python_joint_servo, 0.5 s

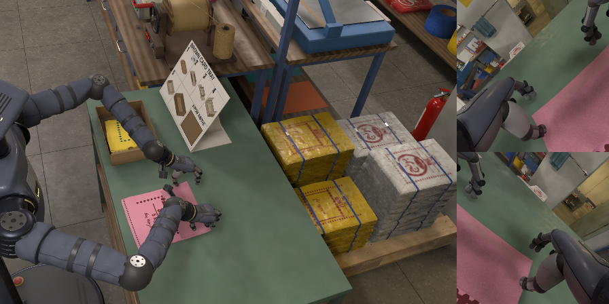R joints 82 36 -101 92 40 -50 69, 646 -130 876, 12 1 -99, 98 16 12, 60, tips 15 9 124, 24 84 126, 6 85 125, -10 40 66, -21 39 60. L joints 88 26 -111 89 41 -52 81, 643 74 874, 12 -1 -99, -99 12 -12, 60, tips 15 -9 124, 24 -84 126, 6 -84 125, -10 -40 66, -21 -39 60. Torso joints 686. Base. Camera 245 -1033 2270, 31 62 -72, 93 -34 11
right.servo_j([1.432, 0.630, -1.770, 1.600, 0.705, -0.877, 1.204])
right.gripper.move(0.060)
right.move_thumb(0.015, 0.009, 0.124)
right.move_index(0.024, 0.084, 0.126)
right.move_middle(0.006, 0.085, 0.125)
right.move_ring(-0.010, 0.040, 0.066)
right.move_little(-0.021, 0.039, 0.060)
left.servo_j([1.540, 0.455, -1.932, 1.558, 0.720, -0.911, 1.422])
left.gripper.move(0.060)
left.move_thumb(0.015, -0.009, 0.124)
left.move_index(0.024, -0.084, 0.126)
left.move_middle(0.006, -0.084, 0.125)
left.move_ring(-0.010, -0.040, 0.066)
left.move_little(-0.021, -0.039, 0.060)
torso.move(0.686)
base.move(0.000, 0.000, 0.000)

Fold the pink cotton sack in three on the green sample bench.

right.servo_j([1.567, 0.754, -1.744, 1.790, 1.013, -1.010, 1.035])
right.move_little(-0.021, 0.039, 0.059)
left.servo_j([1.695, 0.564, -1.911, 1.762, 1.020, -1.003, 1.268])
left.move_index(0.025, -0.085, 0.125)
left.move_middle(0.006, -0.085, 0.125)
left.move_little(-0.021, -0.039, 0.059)
torso.move(0.685)
